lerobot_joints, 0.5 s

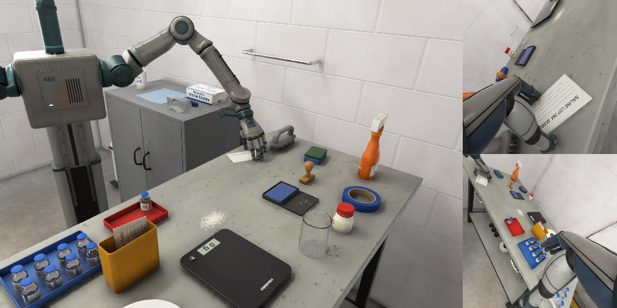R joints 147 72 61 104 -33 -89 13, 488 -251 324, 1 0 -100, 71 70 0, 93, tips 15 -10 122, 21 103 119, 4 105 123, -13 105 119, -28 101 98. L joints 165 53 -44 92 38 -26 -98, 422 599 14, 1 12 -99, -99 14 1, 79, tips 14 0 122, 21 -93 122, 4 -94 123, -13 -92 119, -28 -93 102. Torso joints 843. Camera 1396 -60 591, -77 45 -45, 50 87 2
{"right_j1.pos": 147.0, "right_j2.pos": 71.6, "right_j3.pos": 60.8, "right_j4.pos": 103.5, "right_j5.pos": -33.5, "right_j6.pos": -88.7, "right_j7.pos": 13.2, "right_grip.pos": 100, "right_thumb_x.pos": 14.9, "right_thumb_y.pos": -9.7, "right_thumb_z.pos": 122.0, "right_index_x.pos": 21.3, "right_index_y.pos": 103.4, "right_index_z.pos": 119.1, "right_middle_x.pos": 4.0, "right_middle_y.pos": 104.9, "right_middle_z.pos": 122.9, "right_ring_x.pos": -12.5, "right_ring_y.pos": 105.4, "right_ring_z.pos": 119.5, "right_little_x.pos": -28.4, "right_little_y.pos": 101.5, "right_little_z.pos": 98.4, "left_j1.pos": 164.6, "left_j2.pos": 53.0, "left_j3.pos": -44.1, "left_j4.pos": 92.3, "left_j5.pos": 37.9, "left_j6.pos": -25.6, "left_j7.pos": -97.5, "left_grip.pos": 85, "left_thumb_x.pos": 13.8, "left_thumb_y.pos": 0.4, "left_thumb_z.pos": 121.9, "left_index_x.pos": 21.2, "left_index_y.pos": -92.8, "left_index_z.pos": 122.1, "left_middle_x.pos": 3.9, "left_middle_y.pos": -93.9, "left_middle_z.pos": 123.1, "left_ring_x.pos": -12.6, "left_ring_y.pos": -92.5, "left_ring_z.pos": 119.4, "left_little_x.pos": -28.3, "left_little_y.pos": -93.4, "left_little_z.pos": 102.2, "t1.pos": 843.3}

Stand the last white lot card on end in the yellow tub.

{"right_j1.pos": 146.9, "right_j2.pos": 71.3, "right_j3.pos": 60.8, "right_j4.pos": 103.4, "right_j5.pos": -33.4, "right_j6.pos": -88.6, "right_j7.pos": 13.2, "right_grip.pos": 100, "right_thumb_x.pos": 14.8, "right_thumb_y.pos": -9.7, "right_thumb_z.pos": 122.0, "right_index_x.pos": 21.3, "right_index_y.pos": 103.4, "right_index_z.pos": 119.1, "right_middle_x.pos": 3.9, "right_middle_y.pos": 104.9, "right_middle_z.pos": 122.9, "right_ring_x.pos": -12.6, "right_ring_y.pos": 105.3, "right_ring_z.pos": 119.5, "right_little_x.pos": -28.4, "right_little_y.pos": 101.5, "right_little_z.pos": 98.4, "left_j1.pos": 163.4, "left_j2.pos": 51.8, "left_j3.pos": -44.6, "left_j4.pos": 93.1, "left_j5.pos": 44.6, "left_j6.pos": -26.7, "left_j7.pos": -103.4, "left_grip.pos": 50, "left_thumb_x.pos": 14.8, "left_thumb_y.pos": -9.1, "left_thumb_z.pos": 122.7, "left_index_x.pos": 21.2, "left_index_y.pos": -83.8, "left_index_z.pos": 122.9, "left_middle_x.pos": 3.9, "left_middle_y.pos": -84.2, "left_middle_z.pos": 122.9, "left_ring_x.pos": -12.6, "left_ring_y.pos": -78.9, "left_ring_z.pos": 119.5, "left_little_x.pos": -27.3, "left_little_y.pos": -86.9, "left_little_z.pos": 105.2, "t1.pos": 842.9}
